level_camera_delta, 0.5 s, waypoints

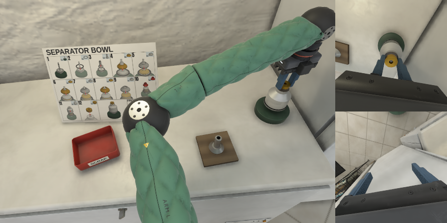R 690 423 251, 0 100 0, -97 0 24, 110. L 361 508 497, 0 100 0, 97 0 23, 32. Camera 662, -6 78 62, 100 8 0

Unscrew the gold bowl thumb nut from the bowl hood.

R500500500500500500500 L500500501500376500490
